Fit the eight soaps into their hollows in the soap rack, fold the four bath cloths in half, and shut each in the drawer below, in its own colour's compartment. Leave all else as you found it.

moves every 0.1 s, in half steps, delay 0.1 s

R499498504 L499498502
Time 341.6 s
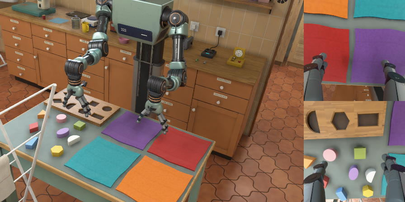C531 R423721585500600501590501457126t500425646i512574647m488574647e441669664 L522725564501600502411500545126t500575645i512426647m488426647e553690633

L501498504498504499500
L501498509498512499500
L502498513496522499500
L502498518494532498500
L503500520494536498500
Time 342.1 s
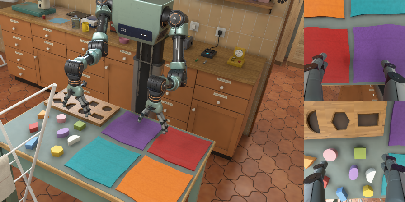C531 R423721585500600502590501457126t500425646i512574647m488574647e440669664 L523725566502600500417501556126t500575645i512426647m488426647e554691635

L503500520494536498500
L505500521495538496500
L506500519495538496500
L504500518494536498500
L503502520494536498500
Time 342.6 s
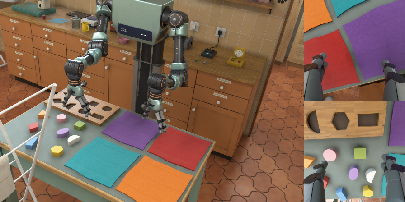C531 R423721585500600502590501457126t500425646i512574647m488574647e440669664 L524726570503600494442507581126t500575645i512426647m488426647e556694641

L503500520494538498500
L504500518494536498500
L506502519494536498500
L506500519495538496500
L506500519495538496500
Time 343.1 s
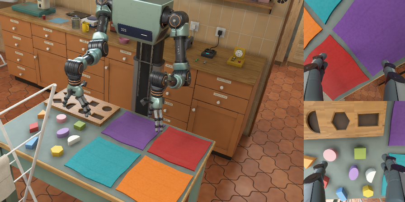C531 R423721585500600502590501457126t500425646i512574647m488574647e440669664 L525726574502599488473512596126t500575645i512426647m488426647e561696647

L505500521494536498500
L503500520494536498500
L504500518494536498500
L506500519494538498500
L506498519494536498500
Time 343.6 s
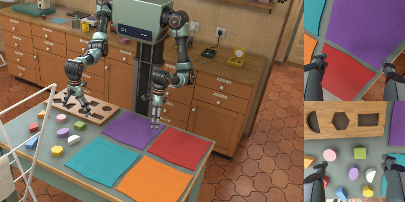C531 R423721585500600501590501457126t500425646i512574647m488574647e440669664 L526727579499598482509518598126t500575645i512426647m488426647e567697653

L503500520494538498500
L504500518495536496500
L504500518495536496500
L504500518496536499500
L506500519496536499500
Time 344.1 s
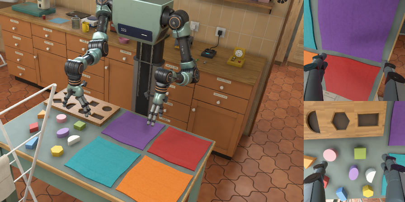C531 R423721585500600502590501457126t500425646i512574647m488574647e440669664 L527727583494597478543522588126t500575645i512426647m488426647e574696657

L507500522495538496500
L504500518496526499500
L501498509498510499500
hold
hold
